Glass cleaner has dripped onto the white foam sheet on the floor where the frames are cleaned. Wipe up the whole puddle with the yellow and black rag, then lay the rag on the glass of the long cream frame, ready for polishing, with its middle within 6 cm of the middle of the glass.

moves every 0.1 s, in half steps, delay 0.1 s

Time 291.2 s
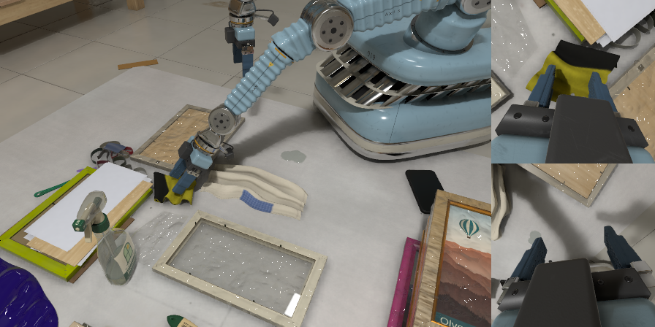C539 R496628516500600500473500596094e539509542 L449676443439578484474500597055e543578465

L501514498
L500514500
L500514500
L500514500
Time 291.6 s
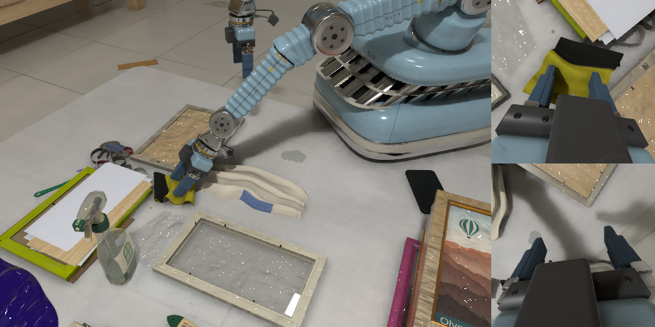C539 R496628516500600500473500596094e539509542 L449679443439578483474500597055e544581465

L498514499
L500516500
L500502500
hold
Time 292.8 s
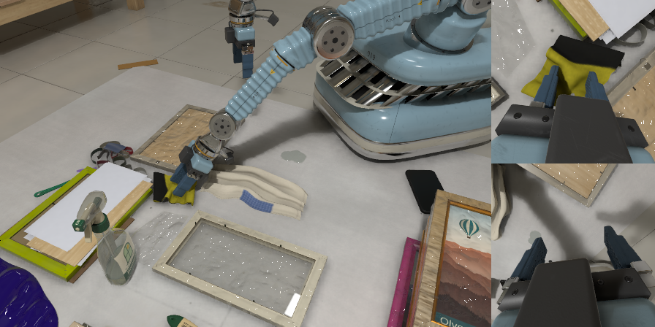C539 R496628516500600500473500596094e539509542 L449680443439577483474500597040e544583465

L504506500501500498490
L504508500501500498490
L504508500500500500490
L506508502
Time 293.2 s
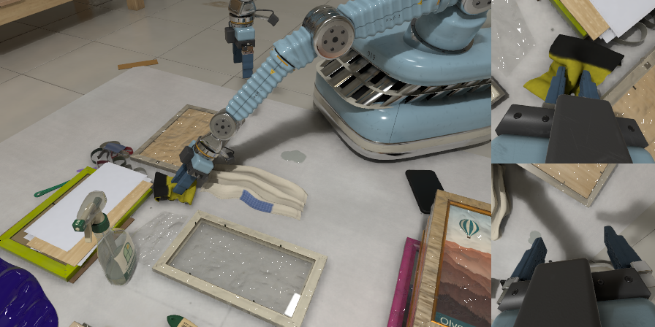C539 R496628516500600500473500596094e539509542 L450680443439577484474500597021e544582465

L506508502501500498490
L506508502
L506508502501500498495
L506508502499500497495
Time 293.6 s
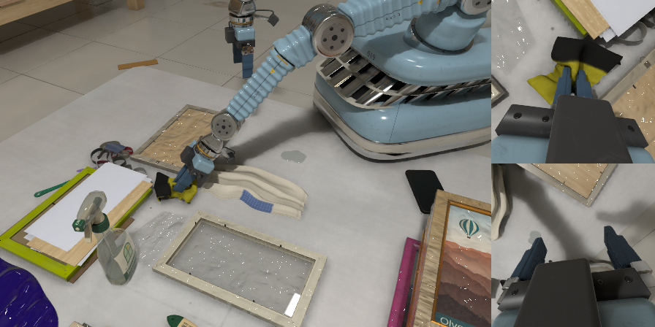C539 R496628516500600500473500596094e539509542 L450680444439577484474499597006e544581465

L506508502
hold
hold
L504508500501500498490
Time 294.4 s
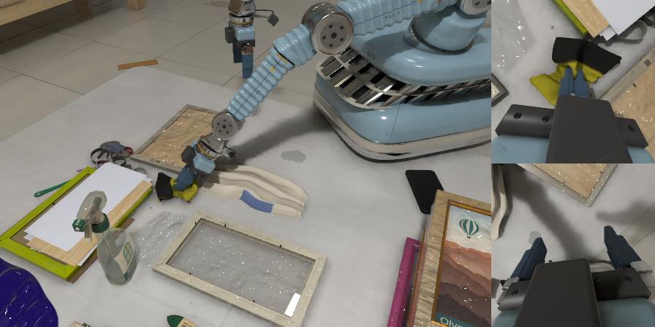C539 R496628516500600500473500596094e539509542 L451680444439577484474500597005e544581465

L506436502502500494500
L505414503503500492500
L513400506504500490500
L524396510503500488500
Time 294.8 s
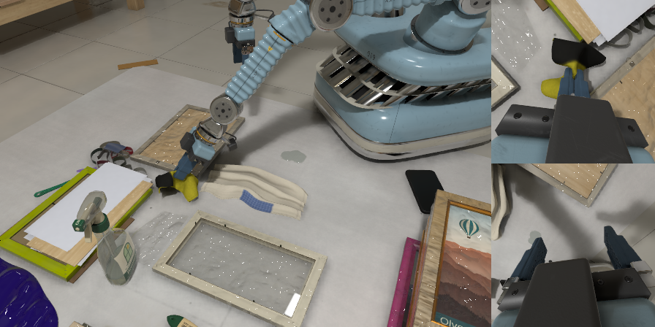C539 R496628516500600500473500596094e539509542 L452667444442580484474500597005e541567466

L552410523505500484500
L579434533506500480500
L599466541506500475500
L609488545506500475500
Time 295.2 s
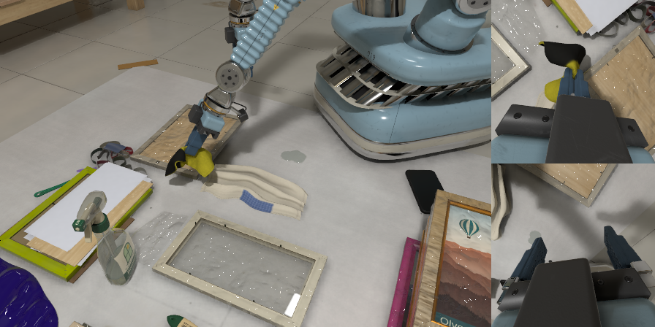C539 R496628516500600500473500596094e539509542 L463651449450586487474500597005e543543466

L612500547506498475500
L614502548506498475500
L614502548506500475500
L615504546508500476500
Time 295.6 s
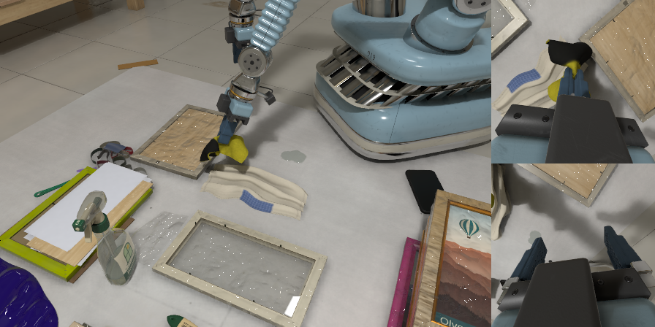C539 R496628516500600500473500596094e539509542 L485651458464593490473500596005e546529471

L615504546508500476500
L614502548508500476500
L614502548505500477500
L614504548506500475500
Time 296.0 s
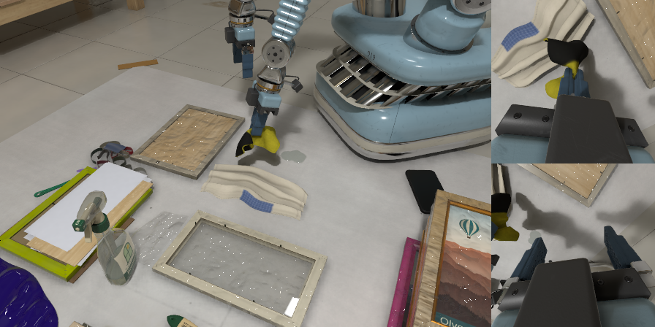C539 R496628516500600500473500596094e539509542 L506651468477597494474500596005e549521474

L612512544506500475500
L604524542506500475500
L585542534506500480500
L558560525504500486500
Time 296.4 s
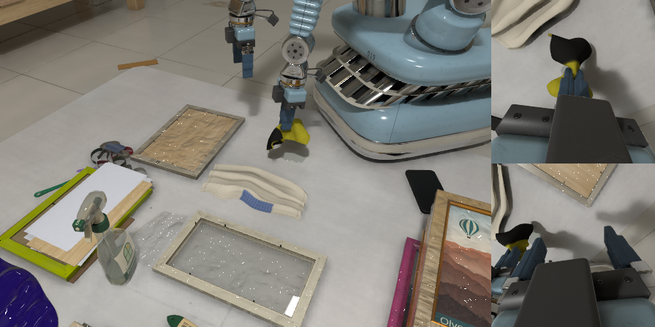C539 R496628516500600500473500596094e539509542 L527654476492600497474500596005e550518477

L532574513504500490500
L515580507502500494500
L506582502503500495500
L502578501502500497500
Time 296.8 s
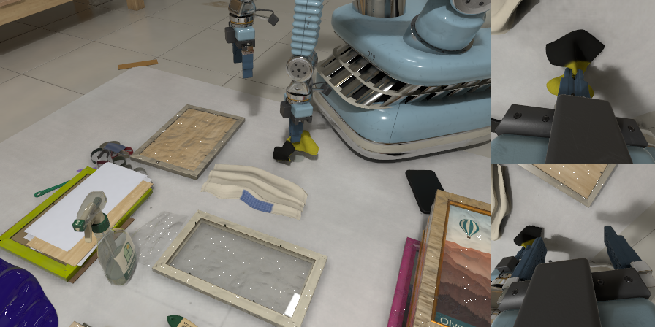C539 R496628516500600500473500596094e539509542 L533668479499600499474500596005e545529479

L501566498
L500552500501500498500
L500530500
hold
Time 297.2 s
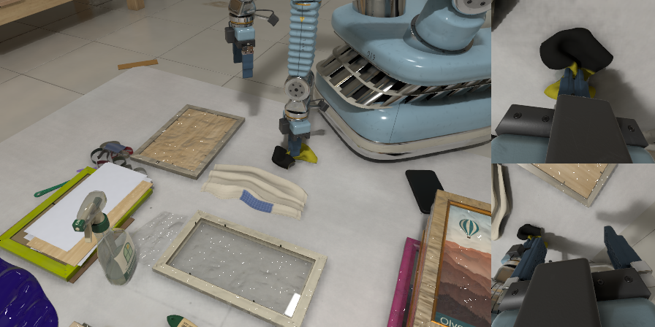C539 R496628516500600500473500596094e539509542 L533680479500600500474500596005e542542478

hold
L501504498
L505504492
L509504486
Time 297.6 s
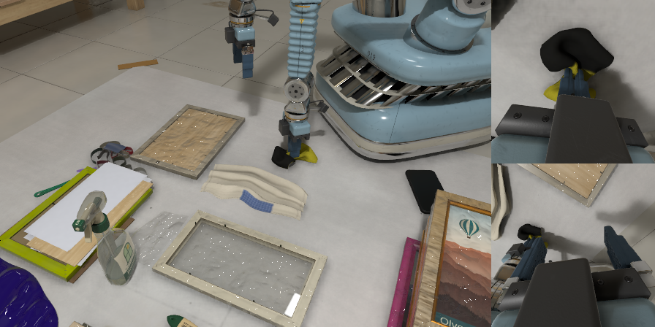C539 R496628516500600500473500596094e539509542 L533680479500600500474500596005e541543478

L520504487498500499500
L528504494
L529504511
L520504524
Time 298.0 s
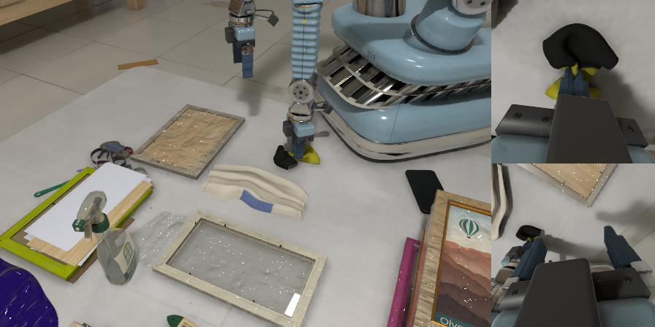C539 R496628516500600500473500596094e539509542 L536681477500600500474500596005e541542478

L501504536
L478502538
L458502530
L447504514
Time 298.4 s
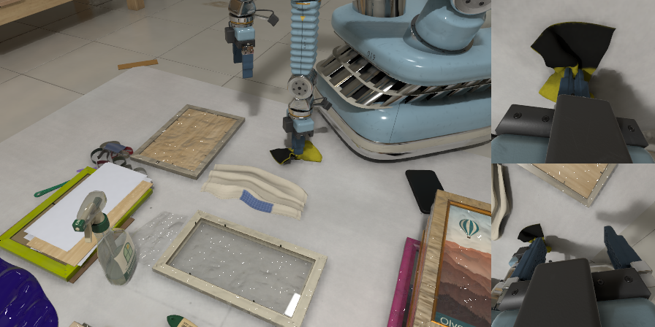C539 R496628516500600500473500596094e539509542 L535681483501600499474501596005e541543483

L451504488
L462502467
L483502452
L508502446
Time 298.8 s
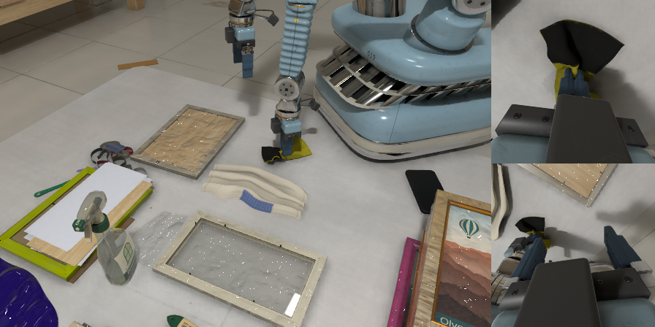C539 R496628516500600500473500596094e539509542 L527681480501600500474500596005e541544479

L533502455
L549502467
L555502487
L554504504
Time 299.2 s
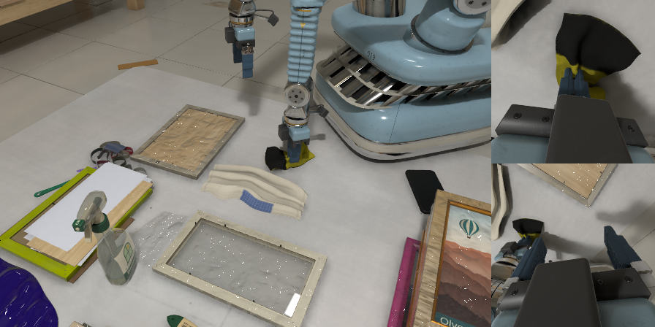C539 R496628516500600500473500596094e539509542 L533681473500600500474500596005e542543473

L545504526
L530504542
L506504551
L482504550
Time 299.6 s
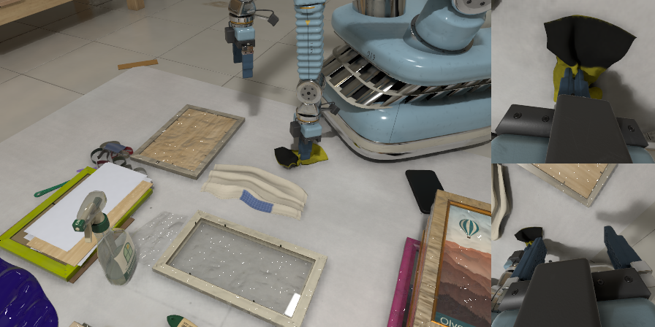C539 R496628516500600500473500596094e539509542 L541681478500600499474501596005e541543480

L461504544
L449504529
L441504510
L444504491
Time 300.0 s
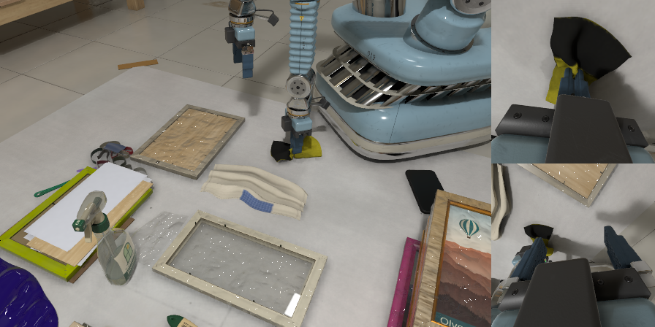C539 R496628516500600500473500596094e539509542 L534681485501600499474501596005e541543485

L465504469
L493504458
L519504462
L533504478
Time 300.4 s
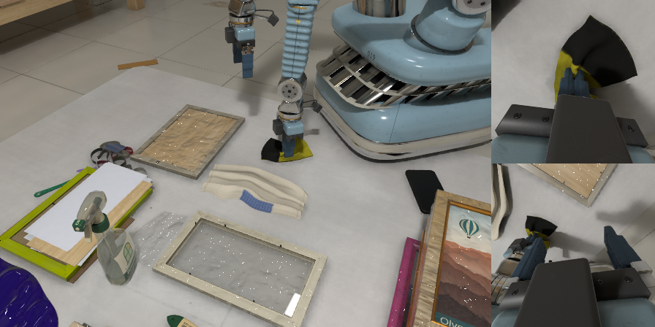C539 R496628516500600500473500596094e539509542 L529681480500600500474500596005e541544479

L528504489
hold
hold
hold
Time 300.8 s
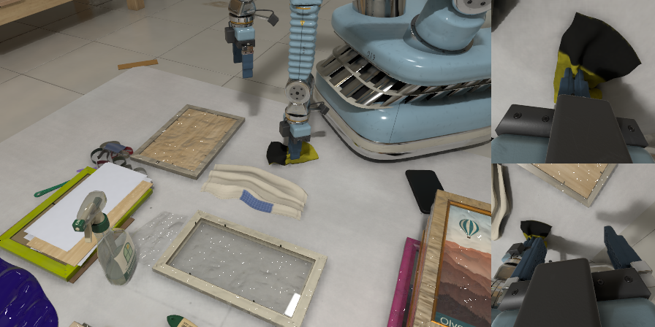C539 R496628516500600500473500596094e539509542 L533681478500600500474500596005e541544478

L501486498500500500500
L500464496
L496434495499498502500
L494414491499496502500
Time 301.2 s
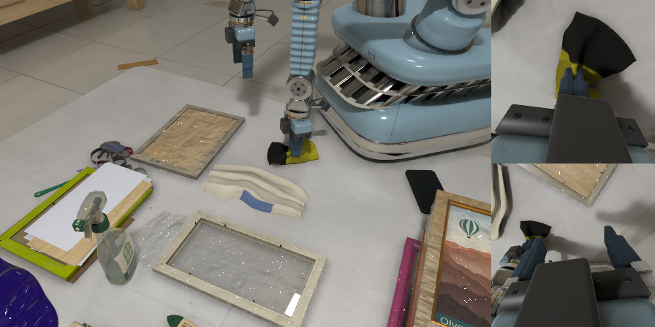C539 R496628516500600500473500596094e539509542 L533677477500600500474500596005e542541478

L491400485499496502500
L488398471498496503500
L477414446498496506500
L467440420498494506500
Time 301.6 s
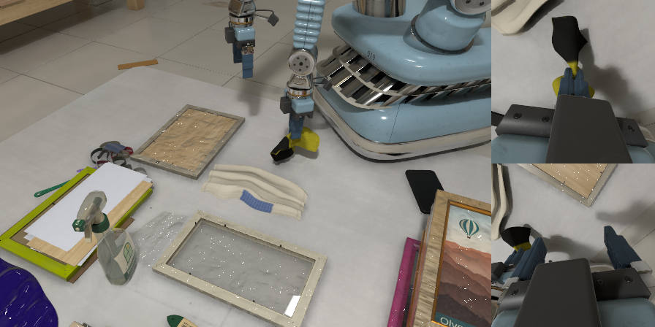C539 R496628516500600500473500596094e539509542 L531658474497600498471501596005e548523475

L460470399497492505500
L457488392497492505500
L456498390497492508500
L456502390497494508500
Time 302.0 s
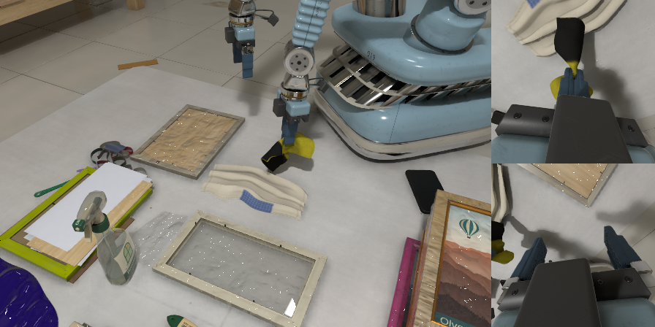C539 R496628516500600500473500596094e539509542 L524652455493600497467501594005e553518462

L456502390497494508500
L456502390496494507500
L458500391496492507500
L456502390497492508500
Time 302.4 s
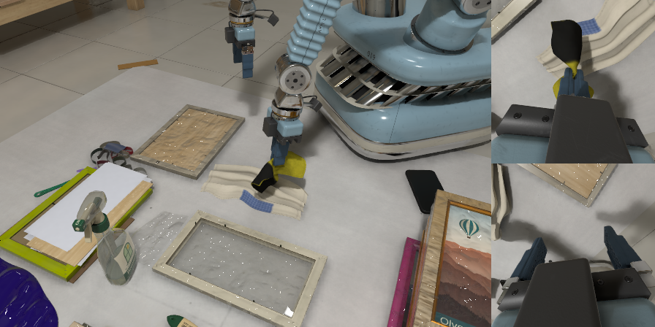C539 R496628516500600500473500596094e539509542 L516652433489599494463501593005e556522447

L458502391497492508500
L458502391497494508500
L456500390497494508500
L456500390497494508500
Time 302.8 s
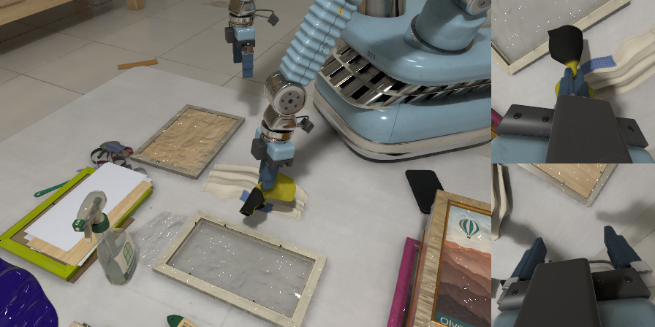C539 R496628516500600500473500596094e539509542 L507652412484598492459501591005e560529434

L455502391497492508500
L457506392495492508500
L462522403495492508500
L467540418497494508500
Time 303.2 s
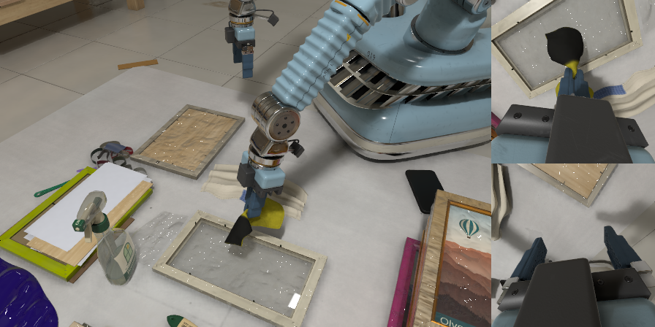C539 R496628516500600500473500596094e539509542 L499653391480597489455501589005e563540425

L476560445498496506500
L485572464497496505500
L492580486
L496582495498498503500
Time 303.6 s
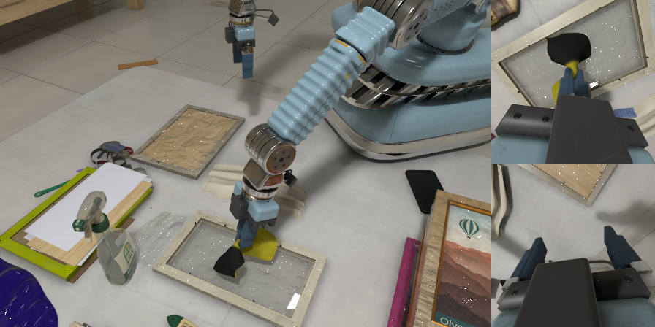C539 R496628516500600500473500596094e539508542 L495664380477597487452500588005e563558421

L497572501
L499556502499498502500
L499532502
hold
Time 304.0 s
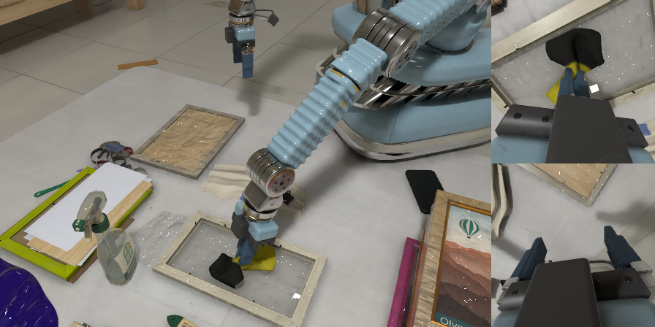C539 R496628516500600500473500596094e539509542 L495676380476596487451500587005e563572423

hold
hold
L500502500500500500517
L500500500500500500535
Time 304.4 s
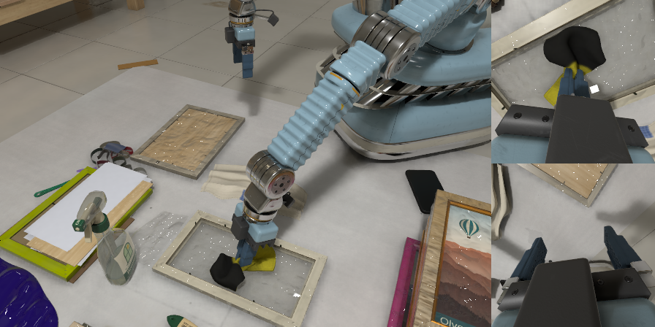C539 R496628516500600500473500596094e539509542 L495676380476596486451500587005e563573423

L500496500
L498492499500500500527
L498478499
L500460500501500498512
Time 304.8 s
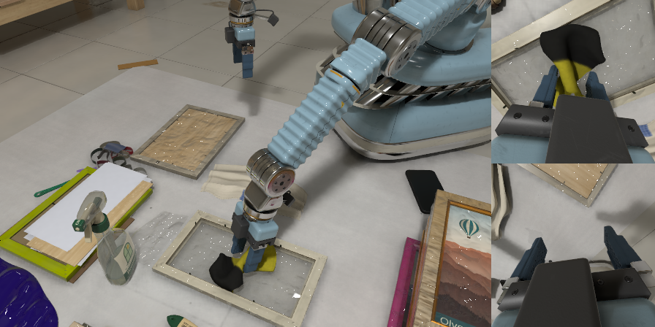C539 R496628516500600500473500596094e539509542 L495675380476596486451501587047e563572423

L502436501
L507420504502500501512
L518410513
L530408524501500498510
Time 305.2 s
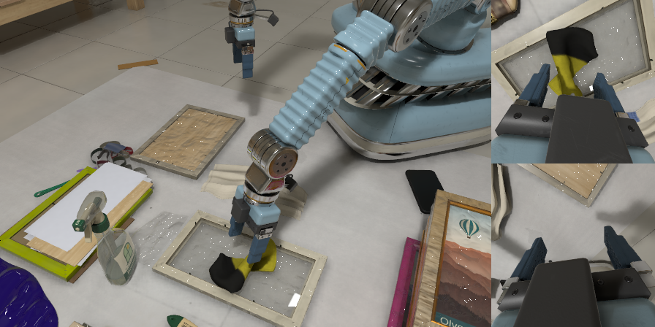C539 R496628516500600500473500596094e539509542 L496662381476596486451500587071e563559422

L540414530
L542424531501500498504
L537442528
L527460521
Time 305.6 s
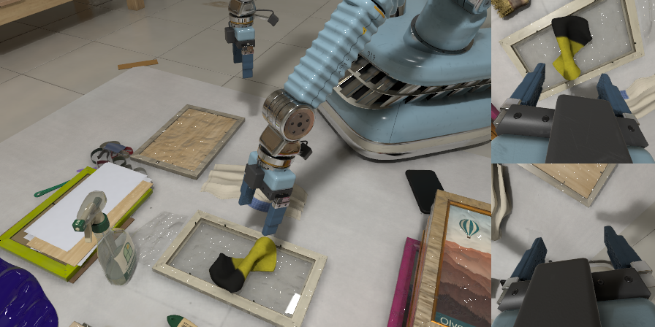C539 R496628516500600500473500596094e539509542 L503646386476596486451500587085e567536422

L516480512
L505494503
hold
hold
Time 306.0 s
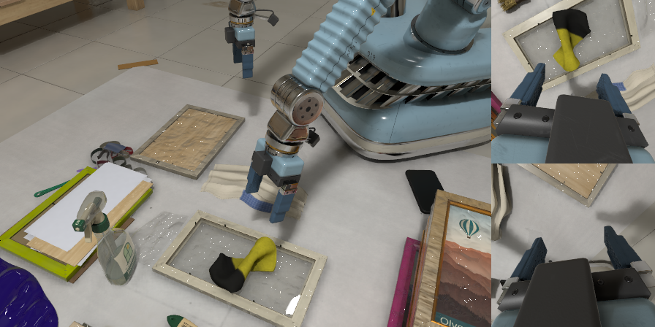C539 R496628516500600500473500596094e539509542 L506642389476596486451500587085e569529424

hold
hold
hold
hold
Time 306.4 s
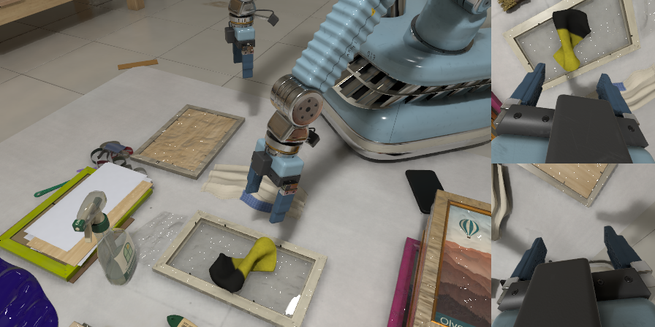C539 R496628516500600500473500596094e539509542 L506642388476596487451500587085e569529423

hold
hold
hold
hold
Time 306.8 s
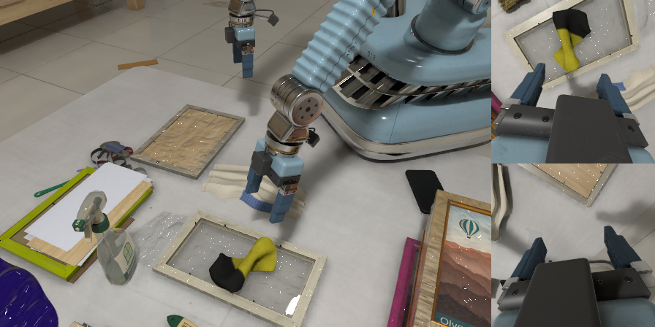C539 R496628516500600500473500596094e539509542 L506642388476596487451500587085e569529423

hold
hold
hold
hold
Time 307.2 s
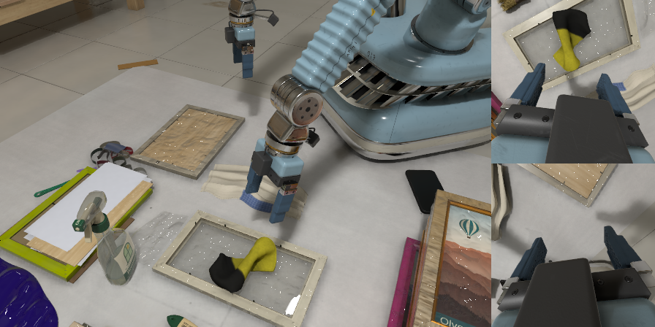C539 R496628516500600500473500596094e539509542 L506642388476596487451500587085e569529423

done
